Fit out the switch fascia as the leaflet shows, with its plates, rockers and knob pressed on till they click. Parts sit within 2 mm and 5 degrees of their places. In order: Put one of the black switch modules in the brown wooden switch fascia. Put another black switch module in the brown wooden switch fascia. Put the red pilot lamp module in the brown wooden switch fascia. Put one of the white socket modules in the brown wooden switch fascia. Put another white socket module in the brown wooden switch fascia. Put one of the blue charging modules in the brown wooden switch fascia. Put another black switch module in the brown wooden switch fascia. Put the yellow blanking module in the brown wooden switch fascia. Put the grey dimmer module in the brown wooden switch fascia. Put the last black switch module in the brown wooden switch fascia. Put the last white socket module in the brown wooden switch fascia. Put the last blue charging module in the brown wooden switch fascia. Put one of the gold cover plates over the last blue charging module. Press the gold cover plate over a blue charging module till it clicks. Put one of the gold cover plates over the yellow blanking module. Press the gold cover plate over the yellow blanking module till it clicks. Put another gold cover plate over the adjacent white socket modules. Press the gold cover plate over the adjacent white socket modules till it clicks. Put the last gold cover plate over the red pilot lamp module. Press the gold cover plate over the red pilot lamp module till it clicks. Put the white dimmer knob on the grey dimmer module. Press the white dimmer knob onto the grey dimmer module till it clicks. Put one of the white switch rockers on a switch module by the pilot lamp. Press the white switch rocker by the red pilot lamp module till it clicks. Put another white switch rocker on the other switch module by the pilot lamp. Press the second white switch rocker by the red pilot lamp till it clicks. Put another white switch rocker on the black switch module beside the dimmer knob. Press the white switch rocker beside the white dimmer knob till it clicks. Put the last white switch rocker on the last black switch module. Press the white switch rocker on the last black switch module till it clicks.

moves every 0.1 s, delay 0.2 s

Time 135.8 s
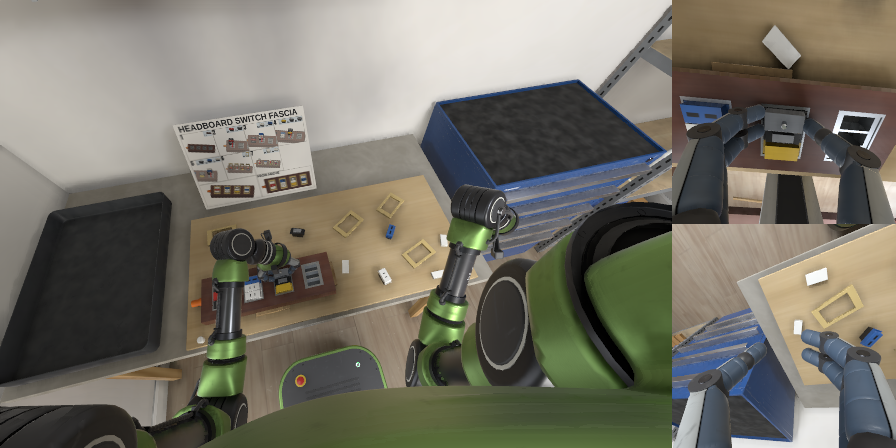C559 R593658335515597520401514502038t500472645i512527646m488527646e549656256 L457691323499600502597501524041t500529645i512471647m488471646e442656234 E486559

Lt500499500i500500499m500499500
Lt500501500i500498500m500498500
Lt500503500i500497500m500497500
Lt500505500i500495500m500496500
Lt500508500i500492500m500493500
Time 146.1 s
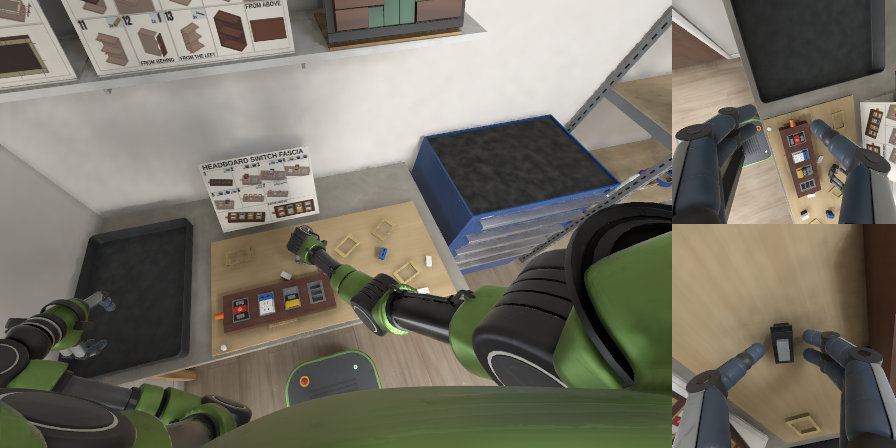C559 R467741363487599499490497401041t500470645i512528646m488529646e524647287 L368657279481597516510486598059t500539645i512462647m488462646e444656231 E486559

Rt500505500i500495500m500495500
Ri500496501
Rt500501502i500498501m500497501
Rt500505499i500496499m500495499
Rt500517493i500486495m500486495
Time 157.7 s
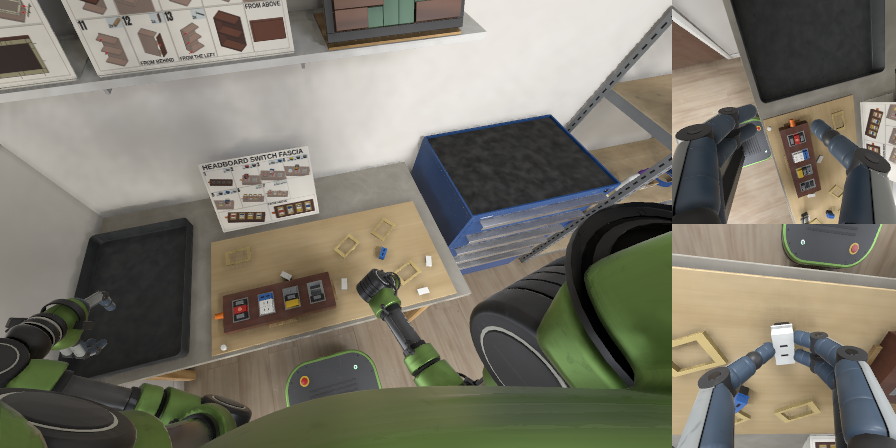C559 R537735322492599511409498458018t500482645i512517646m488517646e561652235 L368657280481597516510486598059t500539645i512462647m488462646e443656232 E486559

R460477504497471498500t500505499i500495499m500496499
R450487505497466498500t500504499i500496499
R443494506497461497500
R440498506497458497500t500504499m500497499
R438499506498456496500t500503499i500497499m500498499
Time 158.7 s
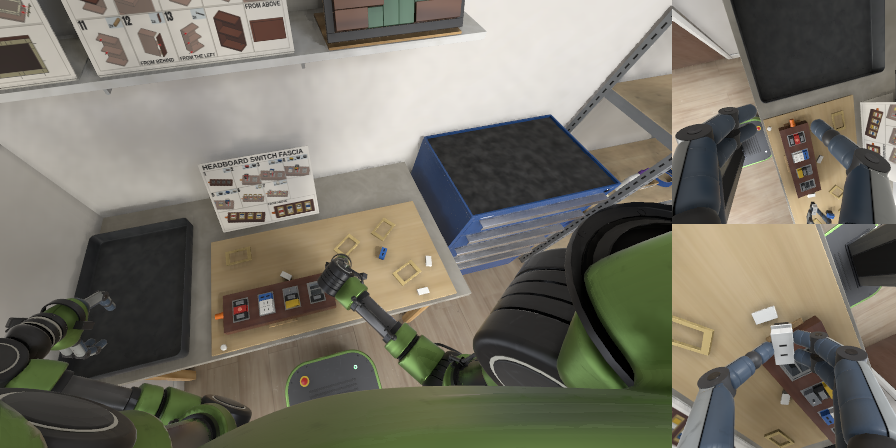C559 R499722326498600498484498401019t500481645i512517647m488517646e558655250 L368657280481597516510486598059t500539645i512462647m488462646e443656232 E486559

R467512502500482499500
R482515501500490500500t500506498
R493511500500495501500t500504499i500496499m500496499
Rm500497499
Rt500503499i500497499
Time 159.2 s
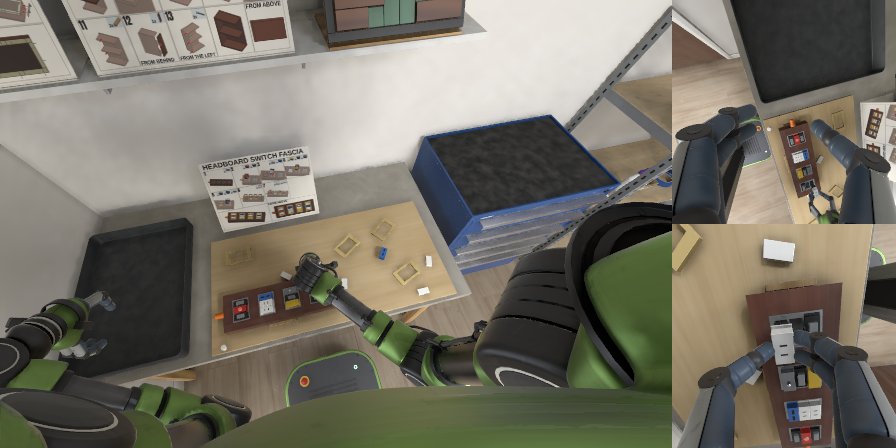C559 R480726328503600498521497402018t500482645i512517646m488517647e549656259 L368657280481597516510486598059t500539645i512462647m488462646e444656231 E486559

Rm500498499
Rt500502499
Ri500498499
Rt500503499i500497499m500497499
Rt500506499i500496499m500496499
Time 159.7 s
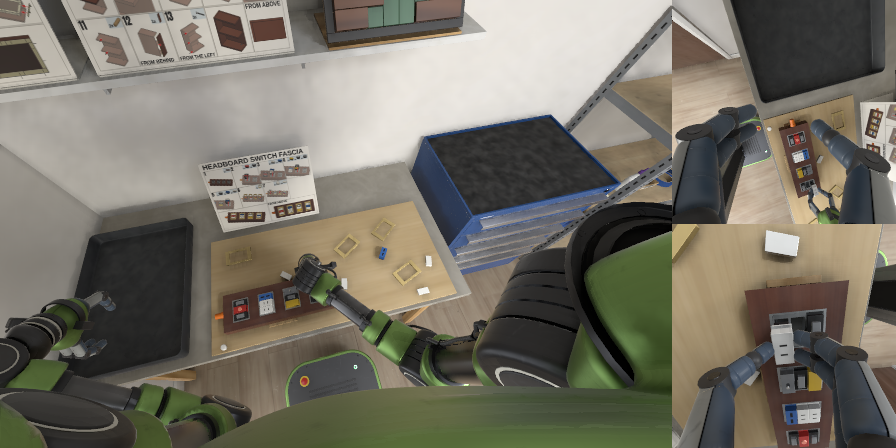C559 R479728328502600498523497403019t500481645i512517647m488518646e548656259 L368657280481597516510486598059t500539645i512462647m488462646e443656232 E486559

Rt500507498i500494499m500495499
R501500499
Rt500505498i500495498
R501502499t500503499i500496499m500497499
R501506499t500502499i500497499
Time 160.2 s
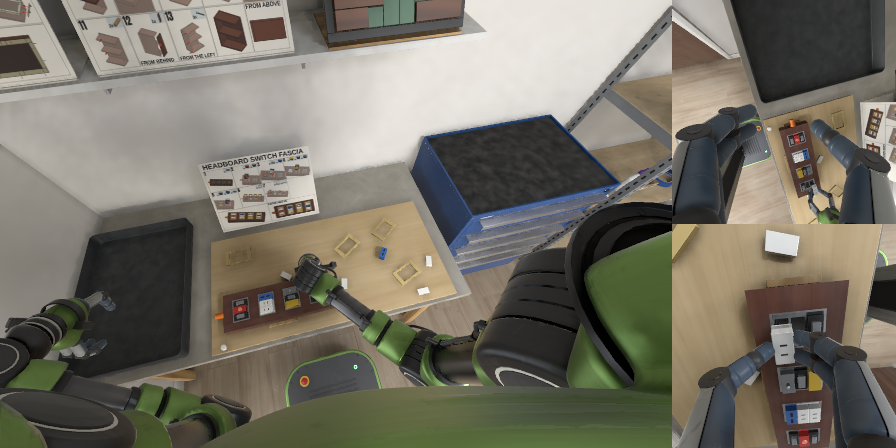C559 R479728328502600498523497403018t500482645i512517647m488517647e548656259 L368657280481597516510486598059t500539645i512462647m488462646e443656232 E486559

R502509499i500498499m500498499
R502510499
R500509499
R498505498t500505499i500496499m500497499
R498503498500500501500t500506498i500495498m500495498
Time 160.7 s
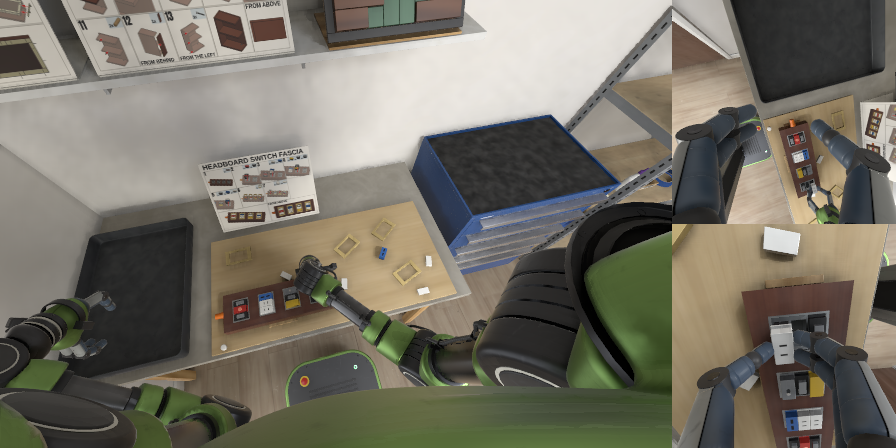C559 R480731328503600498523497403019t500481645i512517647m488517646e548656259 L368657280481597516510486598059t500539645i512462647m488462646e443656232 E486559

R500502499499500505500t500507498i500494498
R503503500498500509500t500506498
R506504500497501512500i500495499
R506506500498501511500
R505507500499500507500
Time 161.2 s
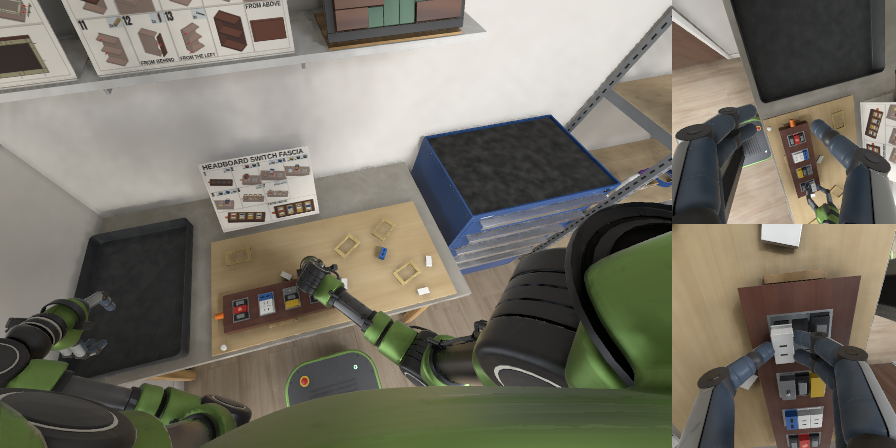C559 R479732328496600496523497403018t500482645i512517646m488517646e549656259 L368657280481597516510486598059t500539645i512462647m488462646e444656232 E486559

R502507500
hold
Rt500505499m500496499
Ri500496499
hold
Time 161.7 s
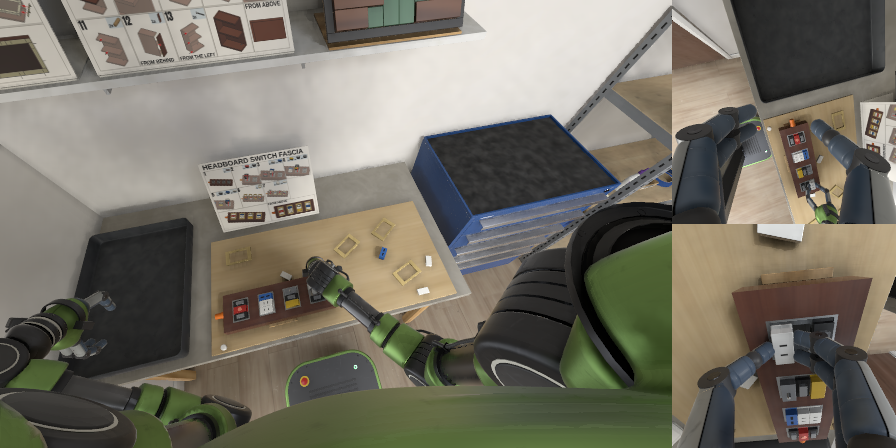C559 R480735329489599495523498403018t500482645i512517647m488517646e551656257 L368657280481597516510486598059t500539645i512462647m488462646e443656232 E486559

Rt500504499
Rt500503499i500497499m500497499
Rt500501500i500499500m500499500
Rt500499500i500501500m500501500
Rt500498500i500502500m500502500
Rt500497500i500503500m500503500
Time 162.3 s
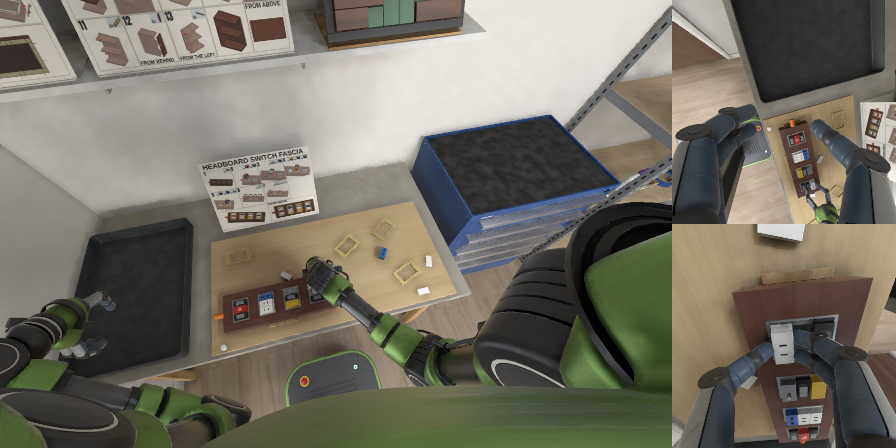C559 R480735329489599495523498403020t500481645i512517647m488518646e551656257 L368657280481597516510486598059t500539645i512462647m488462646e443656232 E486559

Rt500496500i500504500m500504500
Rt500489500i500512500m500511500
Rt500482500i500519500m500519500
Rm500516500
hold
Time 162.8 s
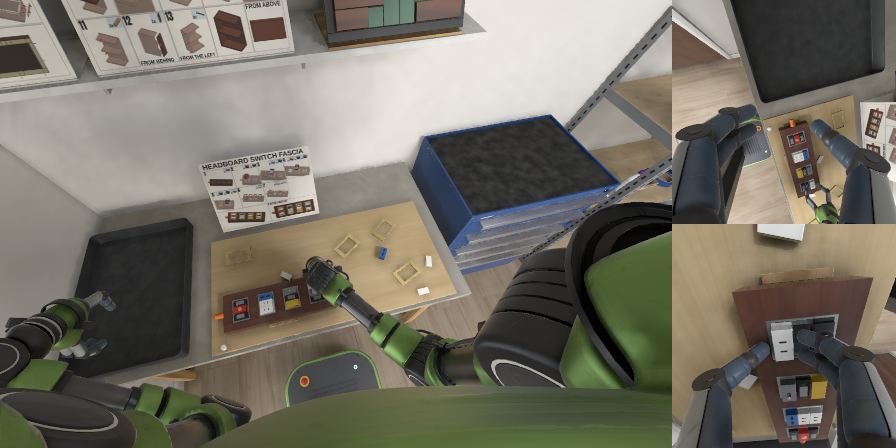C559 R480735329489599495523498403036t500473646i512526647m488525647e551656257 L368657280481597516510486598059t500539645i512462647m488462646e443656232 E486559

Ri500508500
Ri500508500m500504500
Ri500509500
Ri500509500
R502500497i500510500m500504500
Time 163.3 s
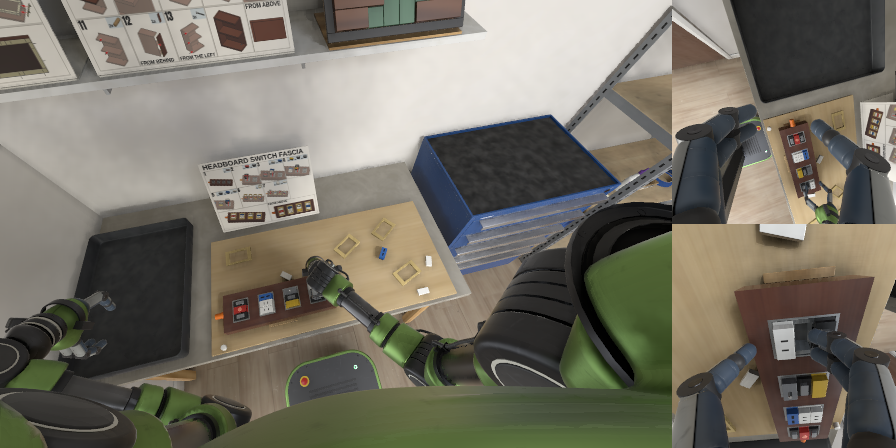C559 R480735329488599495523498403059t500460646i512535646m488537646e551656257 L368657280481597516510486598059t500539645i512462647m488462646e444656231 E486559

R502493498
R503485499i500510500
R509479505500502500500i500509500m500501500
R516477513500504500500i500503500m500499500
R528483525500507499500i500496501
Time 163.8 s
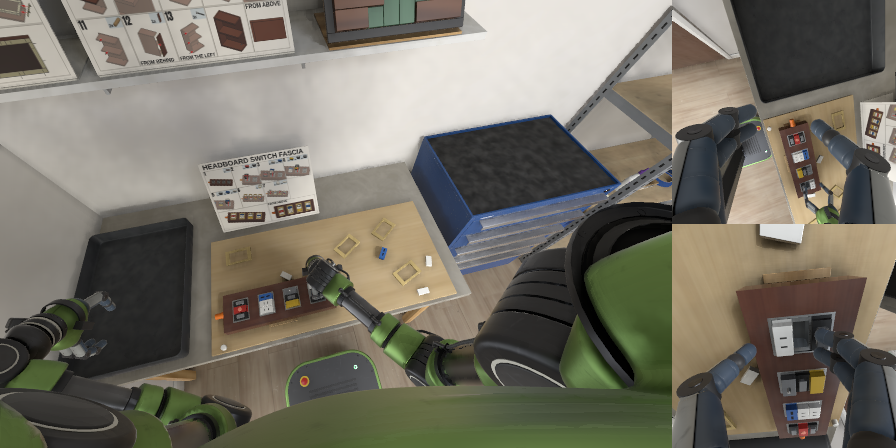C559 R480732329488599495523498403065t500460646i512543646m488541646e551656256 L368657280481597516510486598059t500539645i512462647m488462646e444656232 E486559

R539491535501510498500i500494501
R551496542501514497500m500499500
R559498544501517496500i500497500
R566499543501519496500
R570500540502520495500
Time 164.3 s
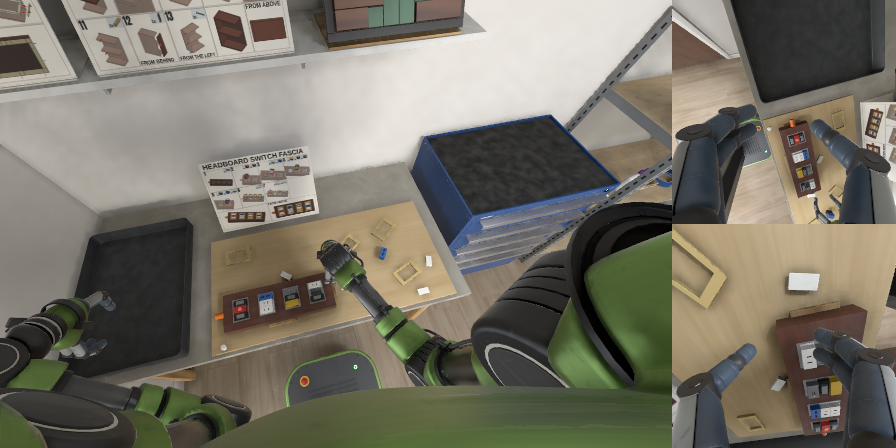C559 R495727342490599497510498401063t500460646i512540647m488540646e551656256 L368657280481597516510486598059t500539645i512462647m488462646e443656232 E486559

R573500535501520495500
R575499530501520495500
R575499524501519495500
R572500519501517495500
R561505513500513496500
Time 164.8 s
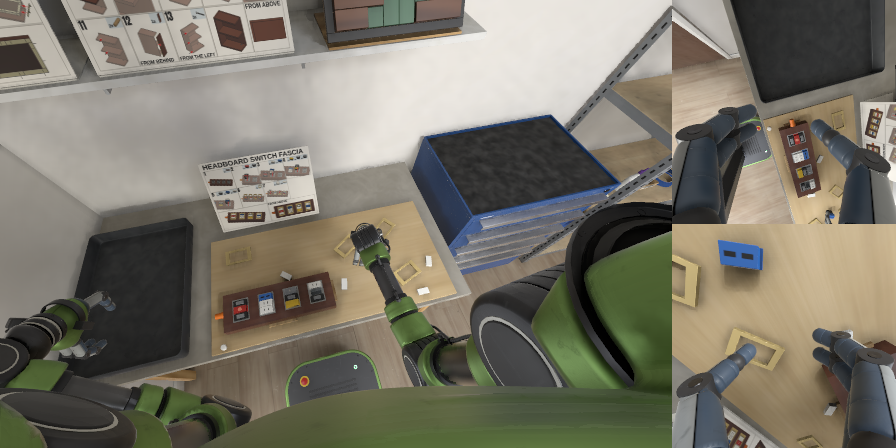C559 R524727357495600500481499402062t500460646i512539647m488540646e549656259 L368657280481597516510486598059t500539645i512462647m488462646e443656232 E486559

R548511509500510497500
R530517505500507497500
R516520502
R506516500
R502508499501501499500
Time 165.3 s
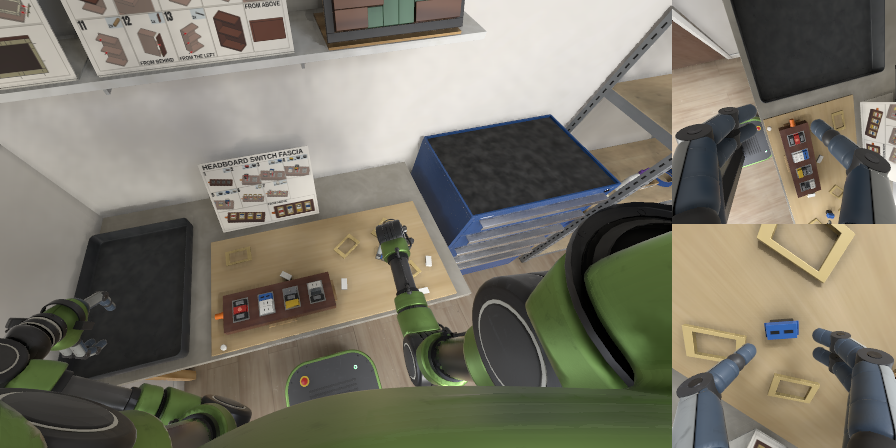C559 R546731362499600500465499406062t500460646i512539647m488540646e549656262 L368657280481597516510486598059t500539645i512462647m488462646e443656232 E486559

hold
hold
hold
hold
hold
hold
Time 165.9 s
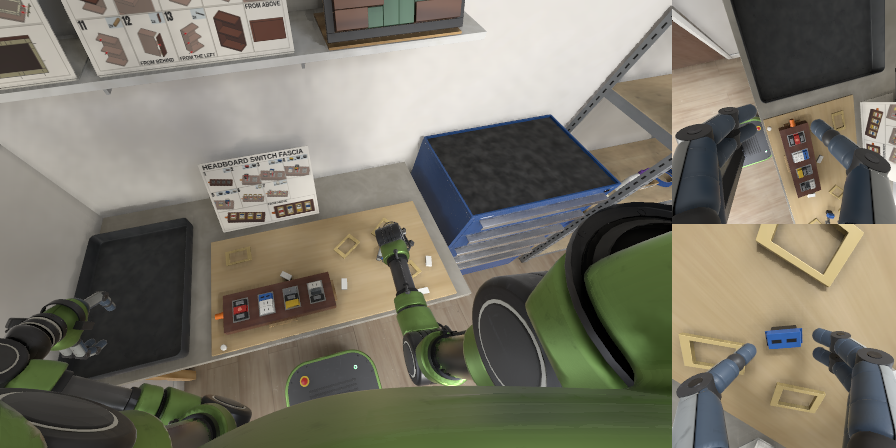C559 R547734362500600500464501407062t500460646i512539647m488540646e549656263 L368657280481597516510486598059t500539645i512462647m488462646e443656231 E486559

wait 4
R500505499
R499510499499500501500
R499512499
R499511500
R500510499
R500509499
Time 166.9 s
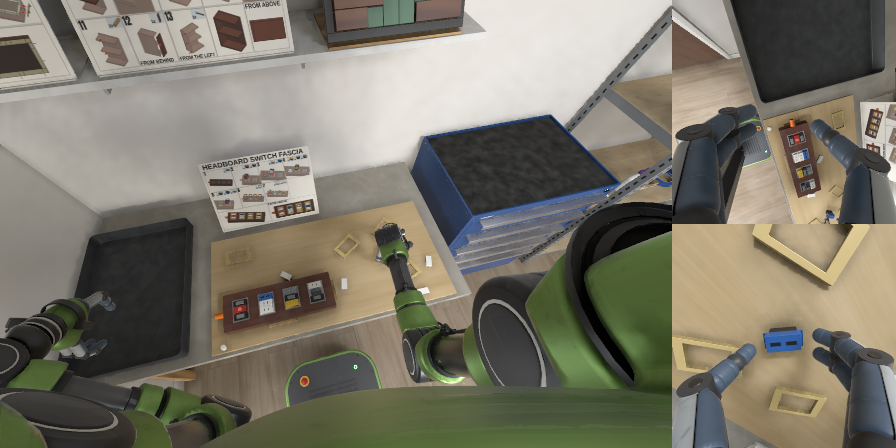C559 R546737362500600500464499407062t500460646i512539647m488540646e549656264 L368657280481597516510486598059t500539645i512462647m488462646e443656232 E486559

hold
R500503499
hold
hold
hold
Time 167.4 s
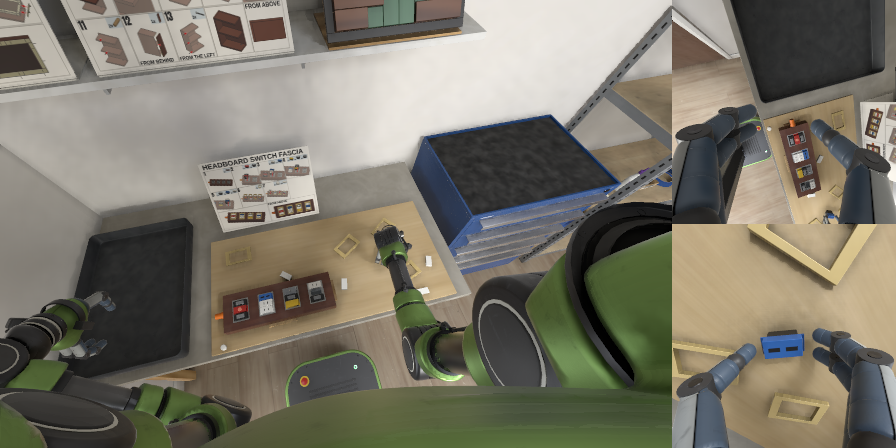C559 R546740362499600499464499407062t500460646i512539647m488540646e549655265 L368657280481597516510486598059t500539645i512462647m488462646e443656232 E486559

Rt500504500i500496500m500496500
Rt500511500i500489500m500488500
Rt500508499i500494499m500494499
Rt500502500i500498500m500498500
Rt500502500i500498500m500498500
Rt500514497i500489498m500489498
Rt500503500i500497500m500497500
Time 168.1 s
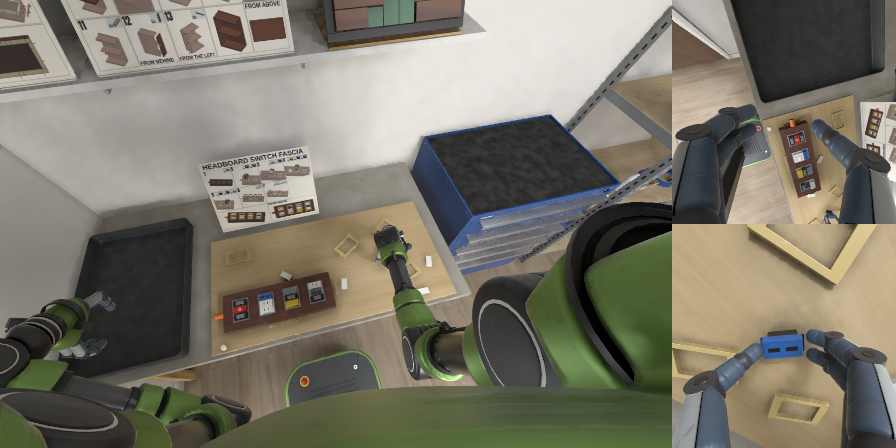C559 R546740362499600500464499407048t500468645i512532646m488533646e549655265 L368657280481597516510486598059t500539645i512462647m488462646e443656231 E486559

Rt500507498i500494499m500495499
R501498499t500508498i500493499m500494499
R501492499t500509498i500492499m500493499
R501483499m500493499
R499470499500503500500
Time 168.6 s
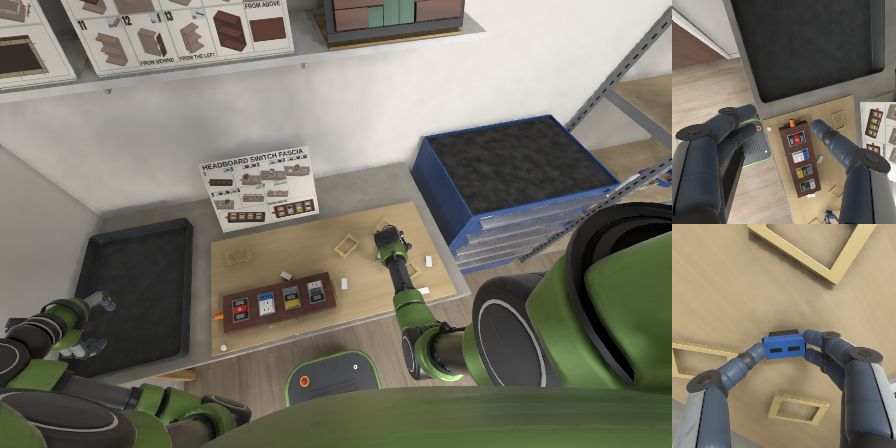C559 R546740362499600500464499407039t500473644i512528646m488529646e549655265 L368657280481597516510486598059t500539645i512462647m488462646e443656231 E486559

R496459498500506499500t500506499i500494499m500494499
R488459497500509500500t500505499i500495499m500495499
R479465495500511500500t500504499i500496499m500496499
R464479490500514500500
R451489486500518500500t500504500i500497499m500497500
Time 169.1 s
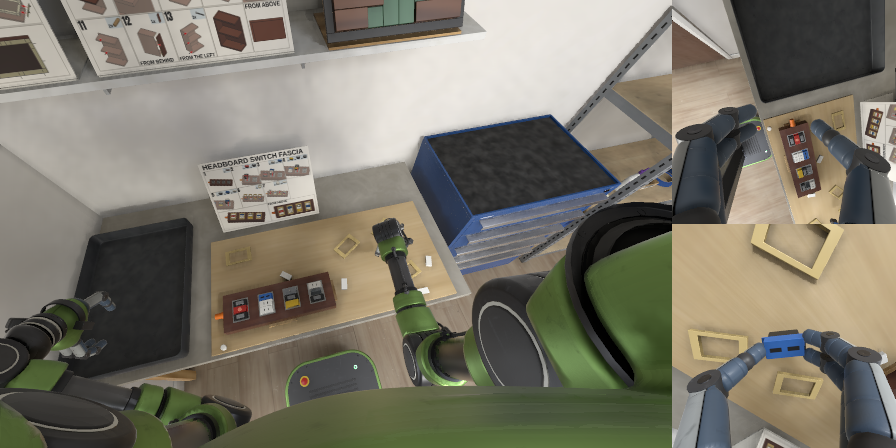C559 R544726362500600500457500410039t500472645i512528647m488528646e549656262 L368657280481597516510486598059t500539645i512462647m488462646e443656232 E486559

R439496480500522500500
R433498474500526500500
R430499468500528500500
R431500462499529500500t500503499m500498499
R433499457499529500500t500502500i500498500
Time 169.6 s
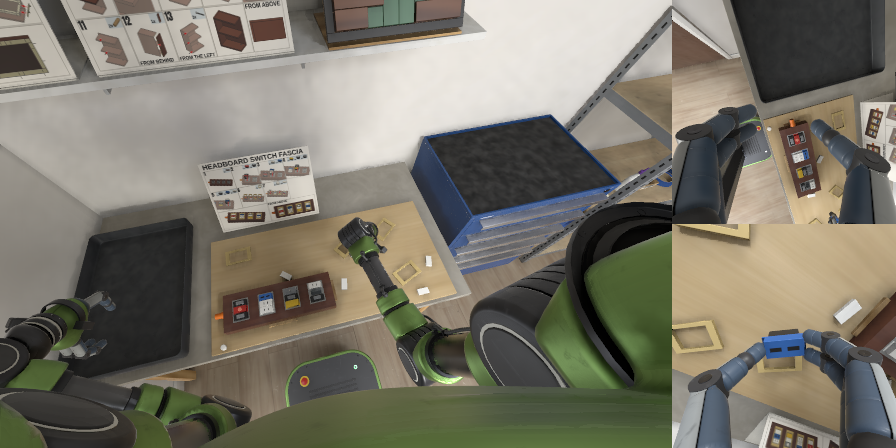C559 R521722355500600501432500426040t500472645i512529646m488529647e547655264 L368657280481597516510486598059t500539645i512462647m488462646e443656231 E486559

R436500453499529500500t500501500m500499500
R440499450499527500500i500499500
R446500449499524500500t500502499
R456502453499519501500
R466505459499514501500t500501500
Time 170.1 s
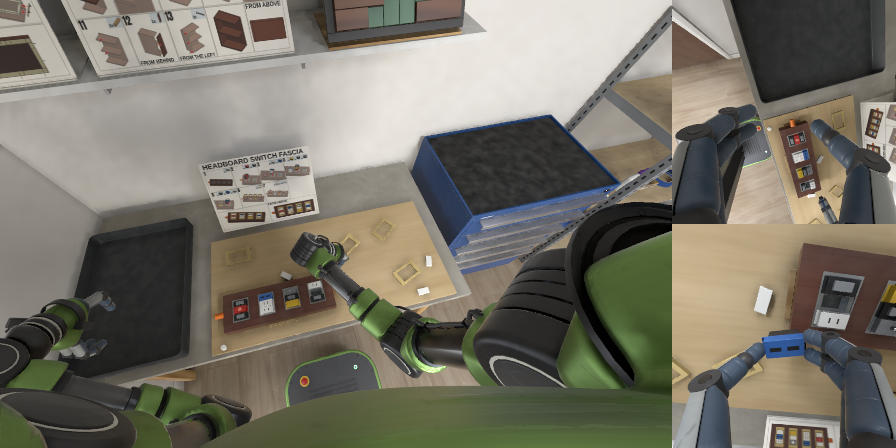C559 R493722336500600501408501460041t500471646i512529647m488529647e539654269 L368657280481597516510486598059t500539645i512462647m488462646e444656231 E486559

R479511472498509501500t500502500
R489515483498506501500t500504499i500497499m500497499
R496513493
hold
Rt500503500i500497500
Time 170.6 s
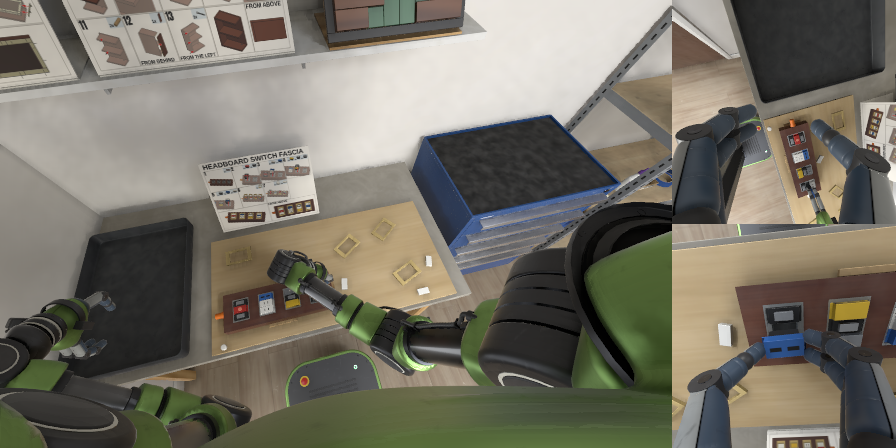C559 R481726323500600501403500477040t500472645i512529646m488529647e534654270 L368657280481597516510486598059t500539645i512462647m488462646e444656232 E486559

Rt500504500i500496500m500496500
Rt500505499m500496499
Rt500504499
Rt500503499i500498499m500498499
Rt500502500m500498500
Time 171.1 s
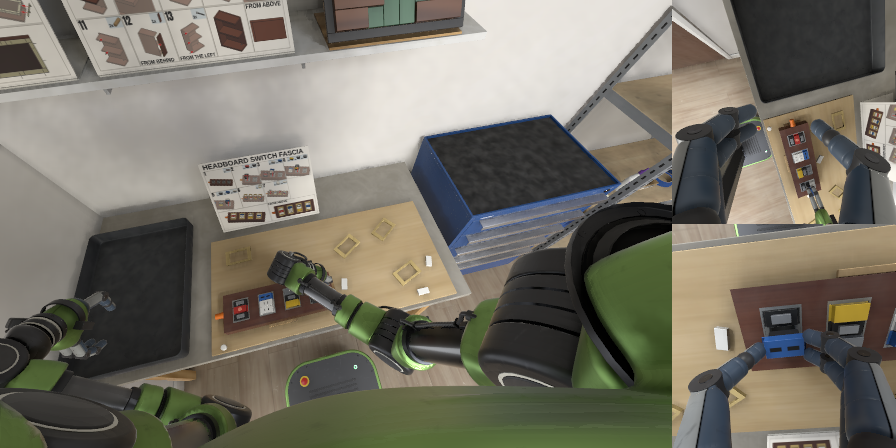C559 R481727323500600500403500477039t500472645i512529647m488529646e533653270 L368657280481597516510486598059t500539645i512462647m488462646e444656232 E486559

Rt500501500m500499500
Ri500498500m500498500
Rt500502499
R501501500
R502504500499500500500
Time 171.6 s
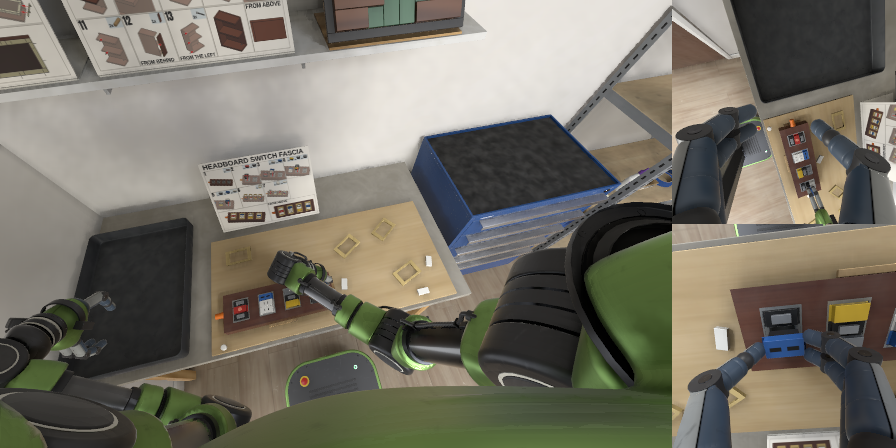C559 R481727323500600500403500477041t500471646i512529646m488529646e533653270 L368657280481597516510486598059t500539645i512462647m488462646e444656232 E486559

R502506501t500503500
R502508500t500504499i500497499m500497499
R502508500499501500500t500505499i500496499
R501509499t500504499i500497499
R501508500m500497500
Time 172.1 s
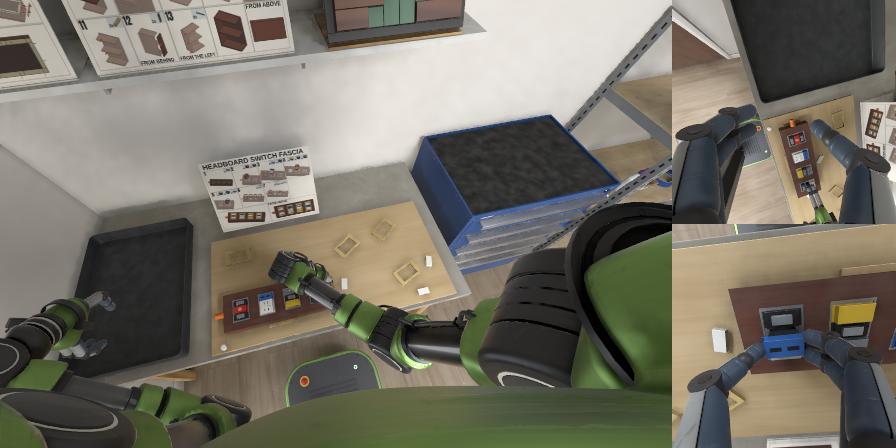C559 R481730323500600499403500477040t500472645i512529647m488529646e532653271 L368657280481597516510486598059t500539645i512462647m488462646e444656232 E486559

R501508500
R501508500
R501508499
R501507499
hold
